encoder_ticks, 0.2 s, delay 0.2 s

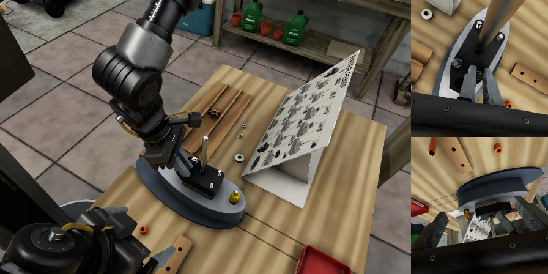R joints 59 22 -59 116 -81 -25 94, 465 -7 992, 17 56 -81, -96 29 0, 110. L joints 102 13 -129 127 -65 -35 29, 473 173 946, 44 5 -90, 13 -99 0, 12. Torso joints 806. Base. Camera 602 -128 1468, -18 61 -77, 94 34 5
2724,2297,1376,3369,1129,1766,3115,110,3209,2193,575,3495,1303,1654,2375,12,806,0,0,2048

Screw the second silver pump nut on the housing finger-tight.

2725,2295,1376,3368,1128,1768,3116,110,3172,2325,626,3510,1390,1613,1994,0,805,0,0,2048
